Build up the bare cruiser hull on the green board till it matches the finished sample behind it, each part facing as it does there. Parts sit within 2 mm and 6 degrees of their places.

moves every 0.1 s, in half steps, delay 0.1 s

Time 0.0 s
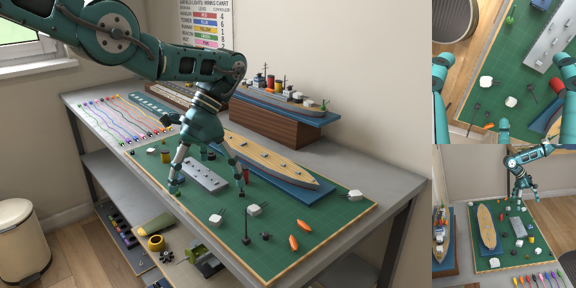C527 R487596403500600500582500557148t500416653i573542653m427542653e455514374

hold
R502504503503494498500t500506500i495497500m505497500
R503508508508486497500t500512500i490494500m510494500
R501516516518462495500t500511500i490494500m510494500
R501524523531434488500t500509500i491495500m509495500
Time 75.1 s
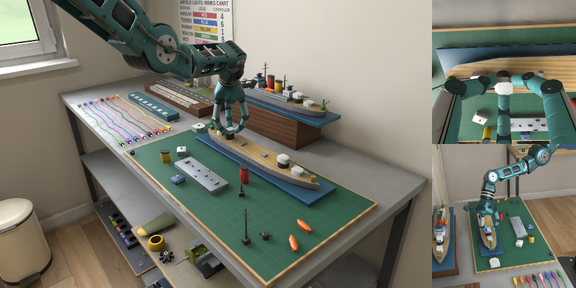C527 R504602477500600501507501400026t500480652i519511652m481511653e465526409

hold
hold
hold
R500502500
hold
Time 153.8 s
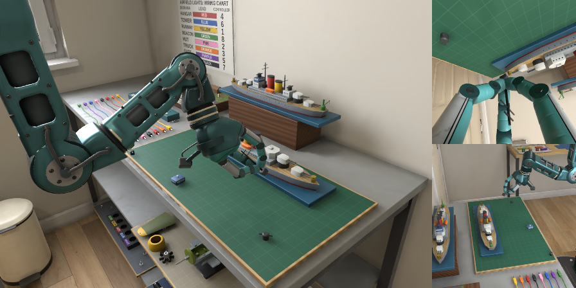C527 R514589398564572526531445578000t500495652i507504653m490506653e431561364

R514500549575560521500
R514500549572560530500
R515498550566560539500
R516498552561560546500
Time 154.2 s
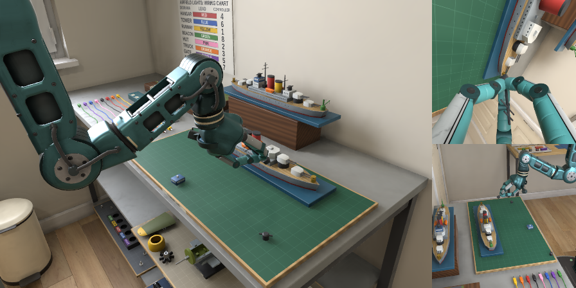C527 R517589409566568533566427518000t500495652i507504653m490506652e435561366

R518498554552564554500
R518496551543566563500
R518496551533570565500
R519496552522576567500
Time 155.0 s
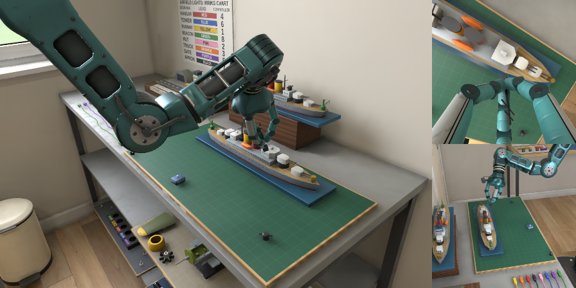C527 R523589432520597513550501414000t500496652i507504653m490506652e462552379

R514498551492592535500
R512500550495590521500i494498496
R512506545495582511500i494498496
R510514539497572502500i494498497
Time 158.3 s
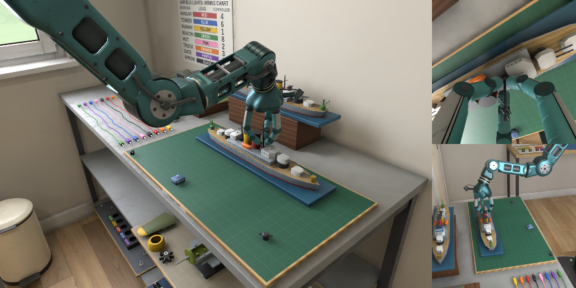C527 R526597447500600500461500408015t500486652i513507652m484509652e466546391

R500488500t500498500i502501500m499500500
R500478500t500496500i504502500m498501500
R500464500t500493500i506504500m495503500
R496442501m496502500
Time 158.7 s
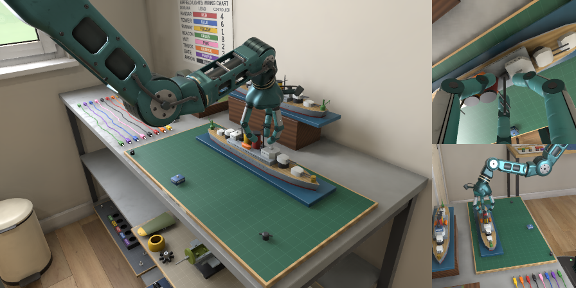C527 R526595447500600501461501408032t500477652i520512652m478513652e467546391

R486426497500498500500
R455444487498496501500
R420472480498496501500
R390492471498494501500
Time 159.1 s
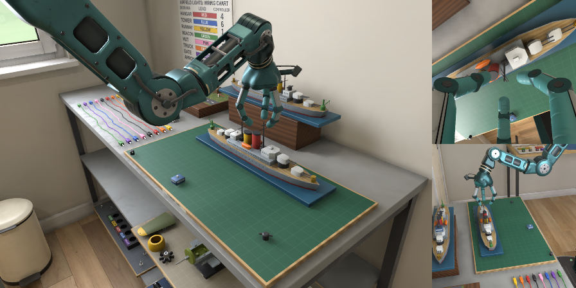C527 R522582446501600501462501407044t500469652i526515652m474515652e465547391

R374498468498494501500
R367506466498494501500
R368516464498492501500
R368548464499492503500
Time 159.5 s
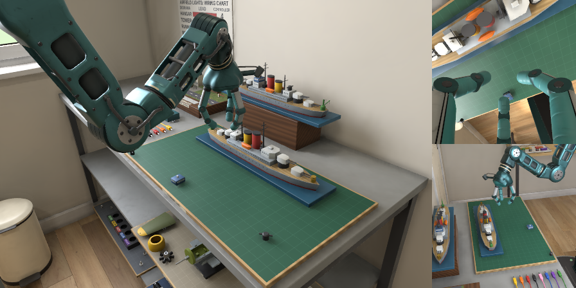C527 R497581440501600500466501406045t500469652i527515652m474515652e449556383

R375582467499494503500
R397608471498494501500
R428612480498496501500
R462582487
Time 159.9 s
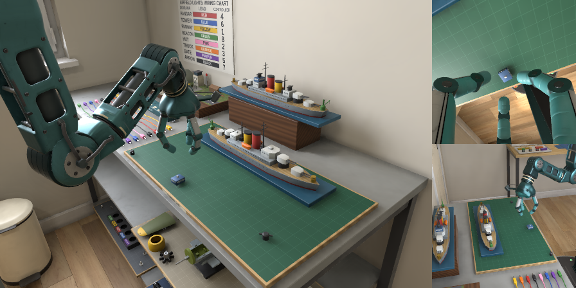C527 R471596433501600500471500404045t500469652i527515652m474515652e430561366

R488546496
R498520501
hold
hold
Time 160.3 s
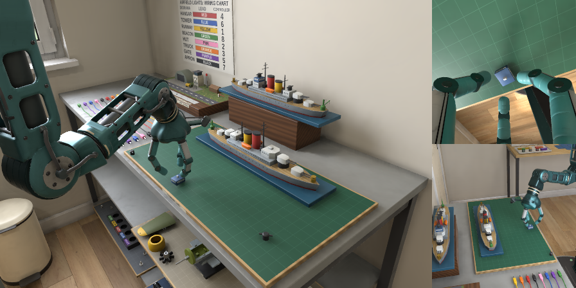C527 R466608431500600499471499404045t500469652i527515652m474515652e426561360

hold
R500504500
R501512502
R501522502501500502500
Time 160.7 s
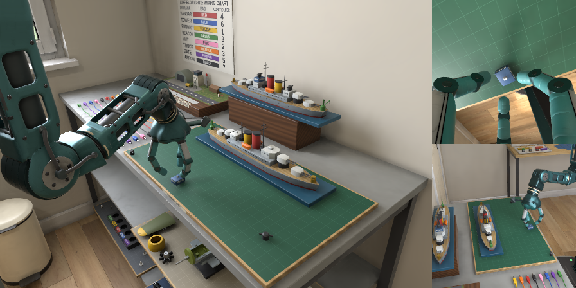C527 R466609431500600500471500404045t500469652i527515652m474515652e426561360

R500528500t500503500i498499500m502499500
R499524498t500505500i496498500m504498500
R500514500m504498500
R500508500t500505500i496498500m504498500
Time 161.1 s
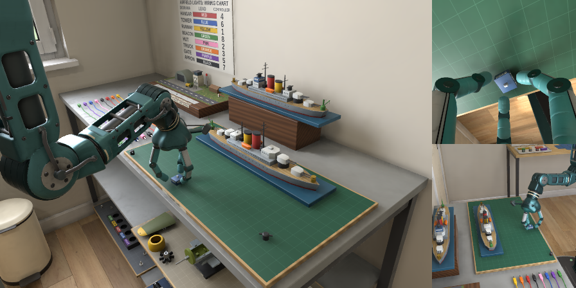C527 R466614432499600500471500404040t500472652i525515652m475514652e425561359

Rt500505500i496498500m504498500
R500502500t500505500i496498500m504498500
Rt500501500i499500500m501499500
Rt500502498i497498498m504498498
hold
Rt500503499
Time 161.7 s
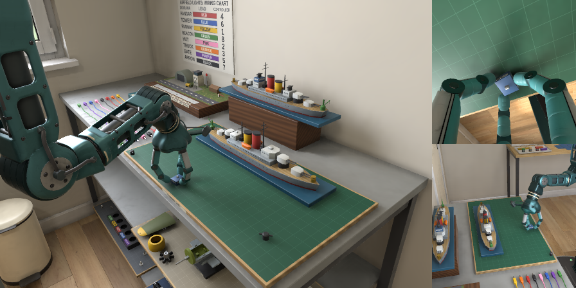C527 R466615432499600500471500404032t500477652i522512652m479512652e425561359

hold
R500498500
R500488500
R506470501
R525430505500502500500
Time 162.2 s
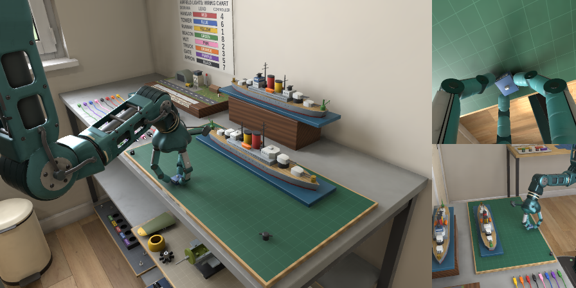C527 R466614432499600500471500404032t500477652i522512652m479512652e425561359

R553392510500504500500
R588368515500506500500
R620366519499506498500
R636390521497508499500
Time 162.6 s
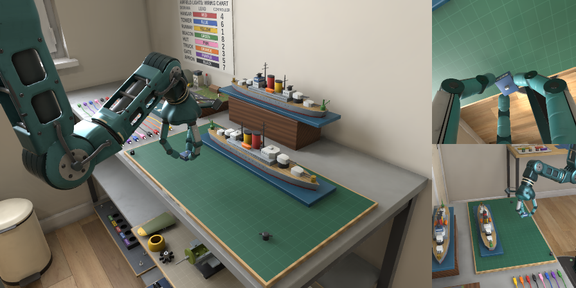C527 R476593433500600501469501405032t500477652i522512652m479512652e433561369

R641422522498508501500
R640458520500508500500
R636486518499508498500
R625500519501508497500
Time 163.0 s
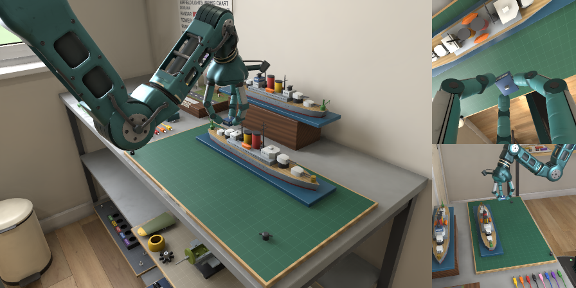C527 R506576438499600500463500407032t500477652i522512652m479512652e456553386

R606512517501508497500
R568544511
R533572506
R508570502
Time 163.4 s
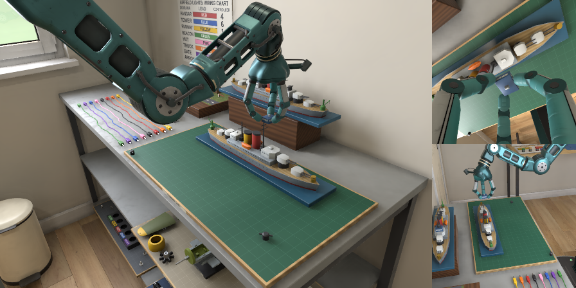C527 R529579441500600500459499409032t500477652i522512652m479512652e470545391

R498550501
R497534502
R496526505
R495524503
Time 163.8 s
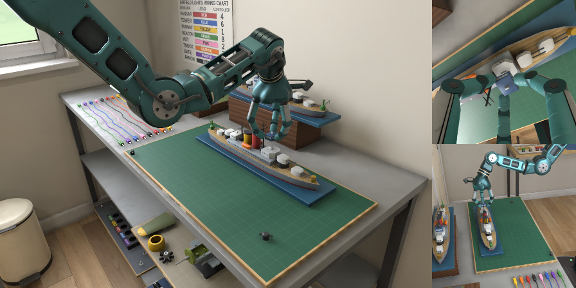C527 R530591441500600500459500409032t500477652i522512652m479512652e468546389

R497522502
R498514501
R498506501
hold
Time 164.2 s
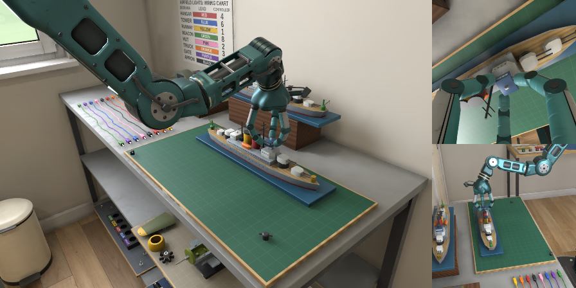C527 R529595442500600500459500409032t500477652i522512652m479512652e467547389

hold
hold
R503502501
R503504501501502502500
R500508500
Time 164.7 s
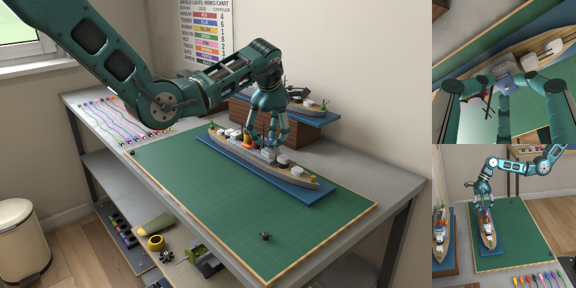C527 R529596442501600500459500409032t500477652i522512652m479512652e467547389

R500512500
R500514500
R500510500
R500506500i498498500
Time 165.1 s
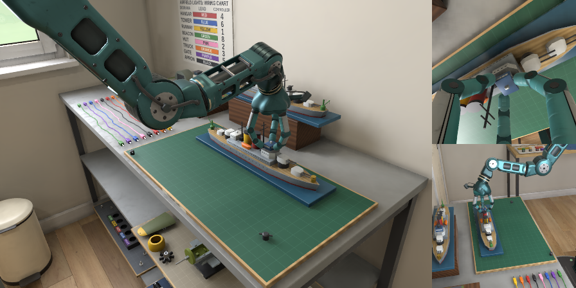C527 R529598442500600500458500409032t500477652i522512652m479512652e467547389

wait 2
Rt500501499i499499499m501499499
R500500500t500501500i500500499m500500501
Rt500499500i501501500m499500500
Rt500498500i502501500m499501500
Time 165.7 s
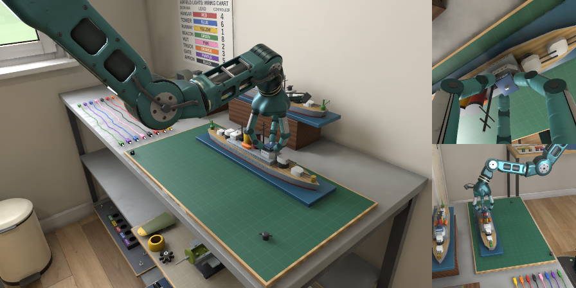C527 R529598442500600500458500409033t500476652i522513652m478512653e467547389

Rt500497500i502501500m498501499
R500498500t500497500i503502500m497502500
R500496500t500496500i502501500
R500492500
R499478496
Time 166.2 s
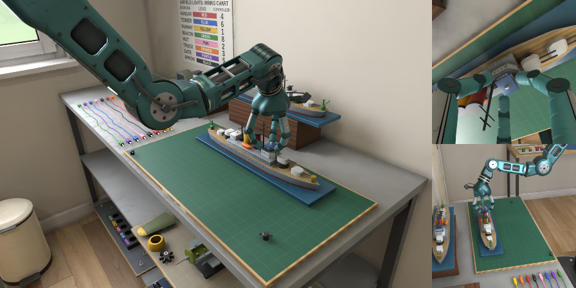C527 R529598442500600500458500409040t500472652i525515652m476514652e467547389

R497462485
R491454452500498500500
R486456417500496500500t500503500i498499500m502499500
R479472385498494501500t500505500i497498500m504498500
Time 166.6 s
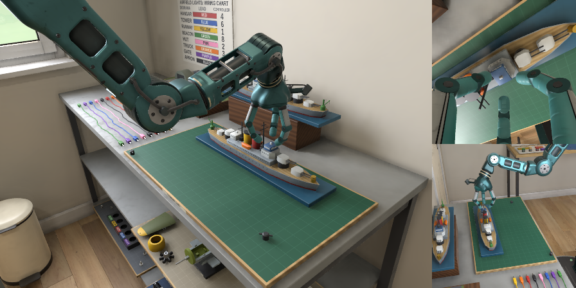C527 R529591437500600501458501409042t500471652i525515652m475514652e466548387

R476490363498492501500t500505500i497498500
R474500357498492501500t500505500i496498500m504498500
R476506356498492501500i497498500
R476522359498494501500t500501500i499499500
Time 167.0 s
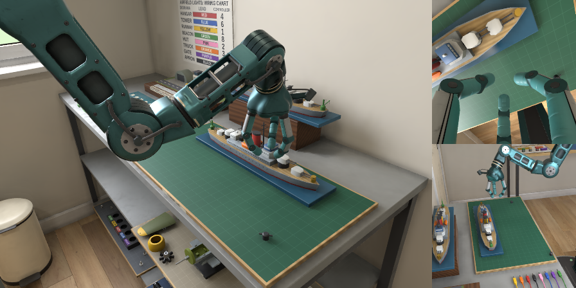C527 R524587410501600501463501407032t500476652i522513652m479512652e459555373

R476544363498494501500t500503499i497498499m504498499
R480578383498494501500t500501500i499500500m501499500
R484604409498494501500t500503499i497498499m503498499
R491588448t500499501i500500501m499501501
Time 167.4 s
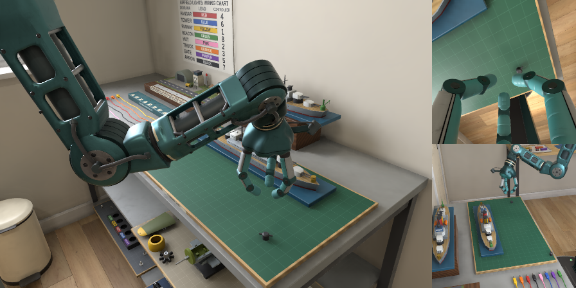C527 R519597382501600501467501406026t500479652i519511652m482510652e449559363

R496552481i500500501
R499524496
Rt500499500
hold
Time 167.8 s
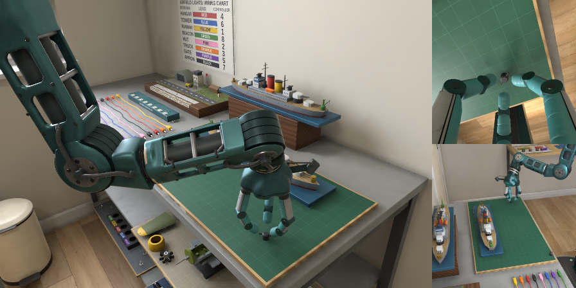C527 R517610375500600500469500405027t500479653i519511653m481511653e446559361

hold
R500508500
R500518500500498500500t500503500i497498500m503498500
R500522500t500506500i495497500m505497500
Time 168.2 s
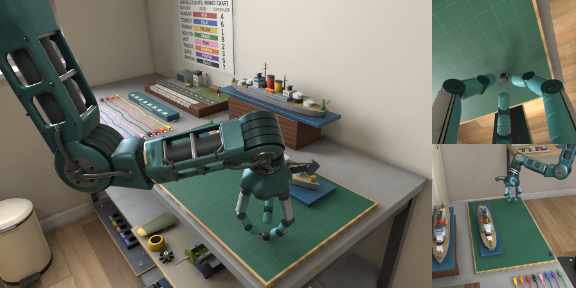C527 R517610375500600500469500405027t500478653i519511653m481511653e446559361

R500520500m505497500
R500514500t500506500i495497500m505497500
Rt500506500i495497500m505497500
Rt500501500i497499500m503498500
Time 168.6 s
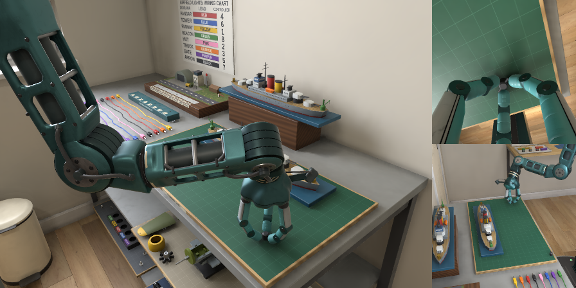C527 R517615375500600500470500405016t500484653i514508653m486508653e446559361

R500502500t500502498i497498498m504498497
hold
Rt500503498m502499498
Ri499499499
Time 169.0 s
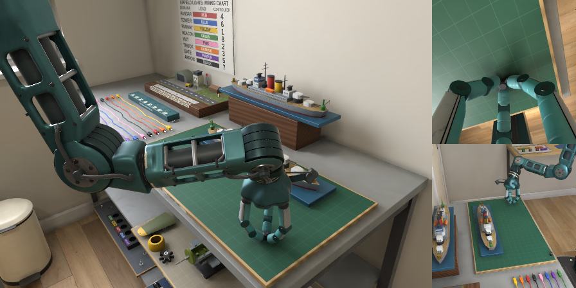C527 R517615375500600500470500405012t500484653i512507652m489506652e446559361

hold
R500498500
R501486502
R500468507500498500500
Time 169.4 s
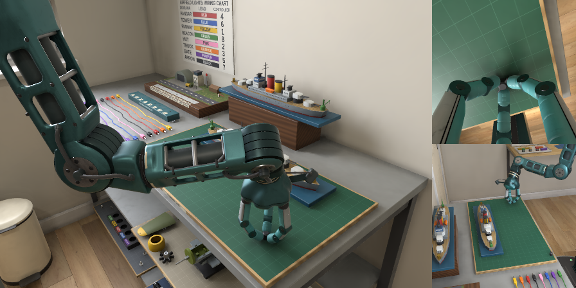C527 R517615375500600500470500405012t500484653i512507652m489507652e446559361

R498428528500490500500i499498499m500499500
R495392557498482501500i500498499m500499500
R493374592498472501500i500498500m500499500
R489378622501464502500i500498500m501498500
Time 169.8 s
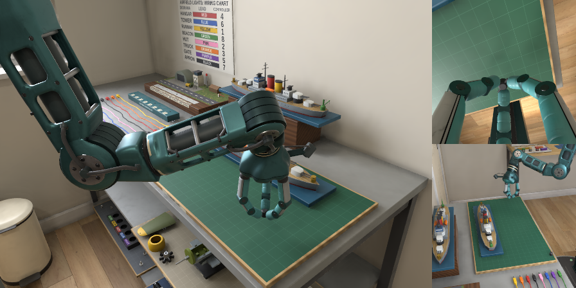C527 R517600381501600500476500403013t500484653i512507652m488507652e448559363

R487412636501460502500i500498500m501498500
R487452640501458502500i499498499m501498499
R486480641501458502500i499498499m500498499
R485492639501458502500i499498499m500498499
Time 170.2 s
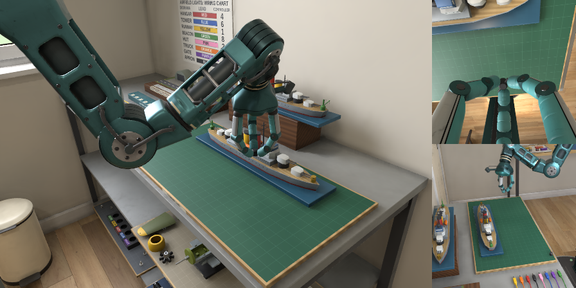C527 R515581408501600499504499400013t500484653i513507652m488507653e460554373

R485498639501458502500i500498500m500498500
R487500640503458501500i500498500m500498500
R487500640503458501500i500498500m500498500
R486500638503458501500i499498499m500498499
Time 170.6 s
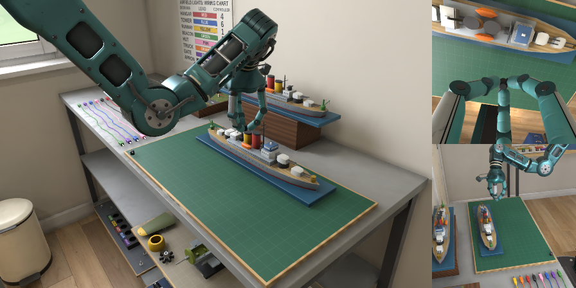C527 R512581438500600499535499406013t500484653i513507652m488507653e467547388

R488504627503460501500i499498499m500498499
R489514607503466501500i499498499m500498499
R493542571502480499500i500498500m500498500
R497568534502490499500i500498500m500498500
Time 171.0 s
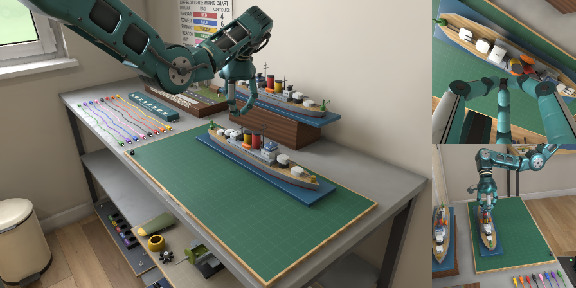C527 R509582465499600499560500420013t500484653i512507652m488507652e473534406

R500568510i500498500m501498500
R501548502i499498499m501498500
R500526500i499498499m500498499
R500512500i499498499m500498499
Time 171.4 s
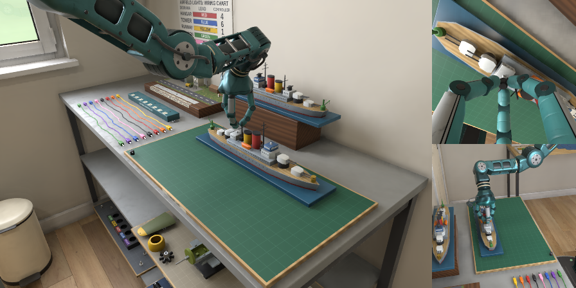C527 R509595469499600499563500423013t500484653i513507653m488507653e474530409

Ri500498499m500498499
Ri500498499m500498499
Ri500498500m500498500
Ri500498500m500498500
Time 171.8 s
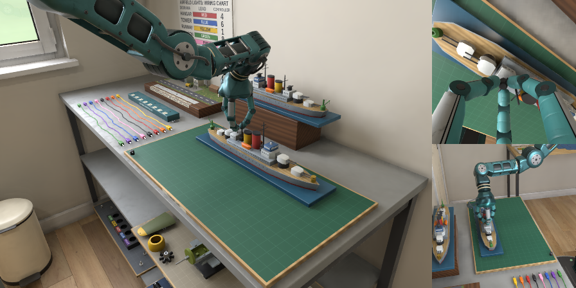C527 R509596469500600500563500423013t500484653i513507652m488507652e474530409

Ri499498500m500498500
R500502500502502499500i499498499m501498500
R501504497502506499500i499498499m500498499
R501506497i499498499m500498499
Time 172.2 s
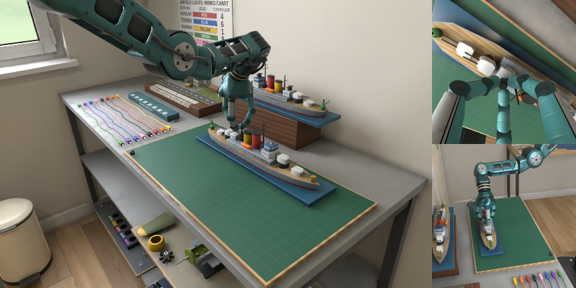C527 R509596469500600500563500422013t500484652i513507652m488507653e474531409

R502508499i500498499m500498499
R500510500i500498500m500498500
R501510502i500498500m500498500
Ri499498500m500498500
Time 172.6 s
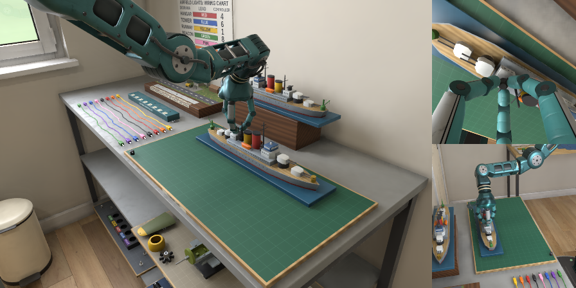C527 R509598469500600500561500421013t500484652i513507652m488507652e474531408

R500502500i499498499m501498499
Ri499498499m501498499
Ri499498499m501498499
Ri500499499m500499500
R500500500t500501500i500499500
R500498500t500499500i501500500m499500500
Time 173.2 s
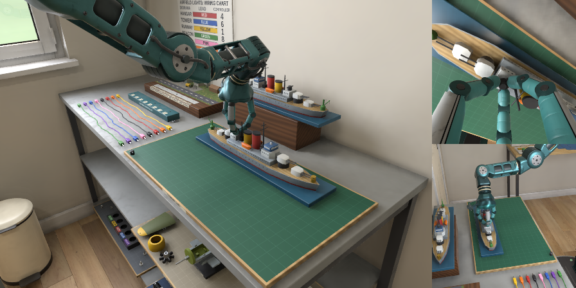C527 R509599469500600500561500421012t500484652i512507652m488507652e474531409

Rt500498500i501501500m499501500
Rt500498500i502501500m498501500
R500498500t500498500i503502500m497502500
Rt500497500i504502500m496502500
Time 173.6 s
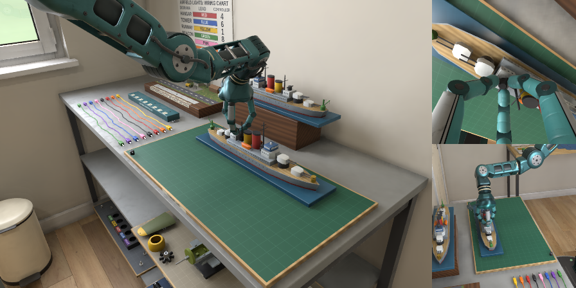C527 R509599469500600500561500421016t500482653i514508652m487507652e474531409

R500496500m496502500
R500494500
R498488504
R495482506
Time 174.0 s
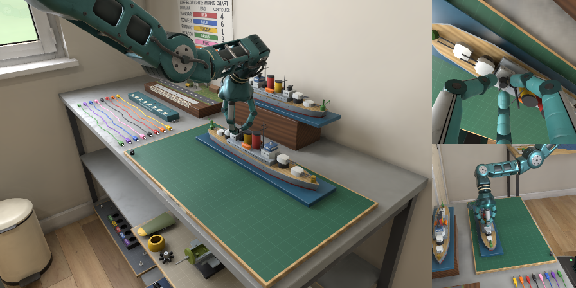C527 R509598469500600500561500421023t500479653i517510652m483510652e474531408

R495478506
R492480506
R486488505
R472498502500498500500
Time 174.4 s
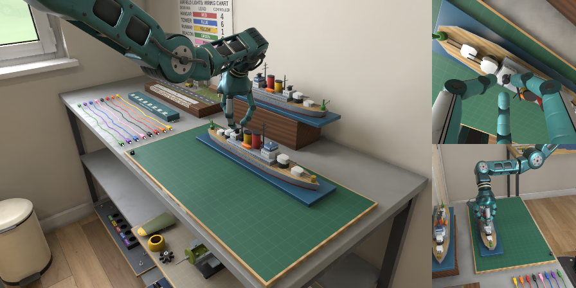C527 R508594470500600500561500421024t500479653i517510652m483510652e473532409

R438502502500494500500
R403500504500488500500t500499500i502501500m498501500
R377500505500486500500
R367500504498486501500
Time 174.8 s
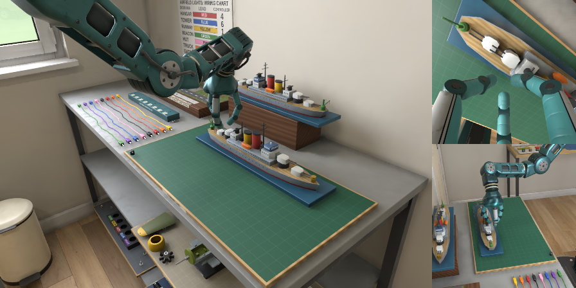C527 R495593471500600501565500424025t500479653i518510652m482510652e464539407

R364500504498486501500
R367500504498486501500
R366500503499484503500
R366502503501484502500
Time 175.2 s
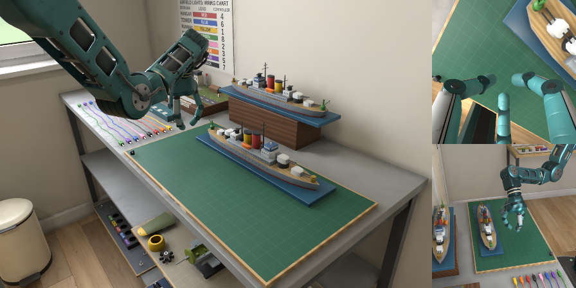C527 R466593472501600500572499431027t500479653i519511652m481511652e449548403

R367508504500486500500
R370520505498486501500
R389552504499488503500
R416578502501490502500
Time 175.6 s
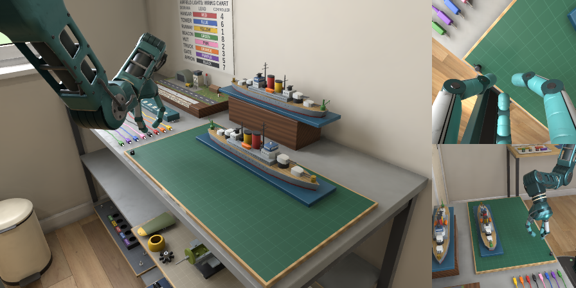C527 R437595473501600500580499440027t500479653i519511652m481511652e436552400

R454570500
R483548500501498502500
R498522501
hold
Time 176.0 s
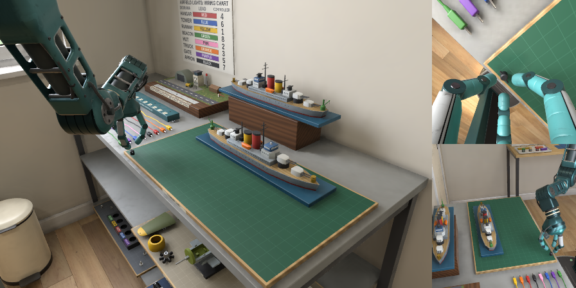C527 R425609473500600499583500444027t500478653i519511652m481511652e432553398

hold
hold
R502510499
R502520499500498500500t500503500i498499500m502499500
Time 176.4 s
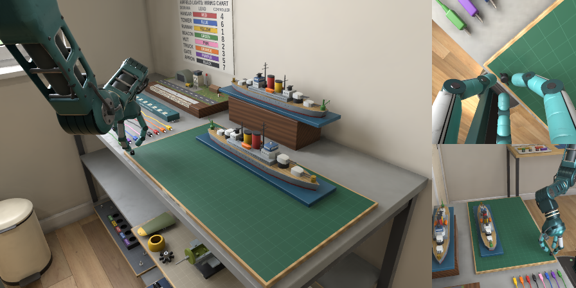C527 R425610474500600500583500444027t500478653i519511652m481511652e432553398

R502524499t500506500i496498500m504498500
R502522499
R500514500t500506500i496498500m504498500
R500506500t500506500i496498500m504498500
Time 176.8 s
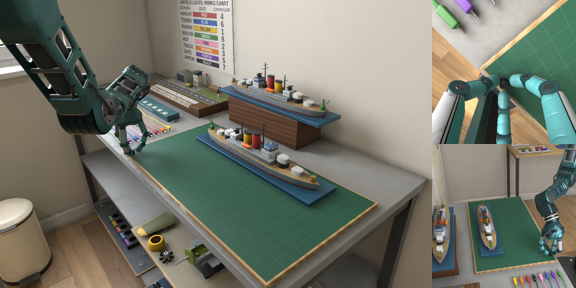C527 R426615473500600500583500444019t500484653i516509652m484509652e432553398

Rt500506500i496498500m504498500
Rt500501500i499500500m504497500
Rt500502499i499499499m501500499
R500502500t500504498i496498498m502499498
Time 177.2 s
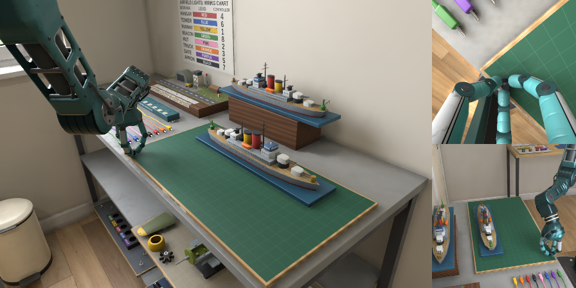C527 R426615473500600500583500444013t500488653i515508653m488507653e432553398

hold
R500500500
R500498500
R502488499
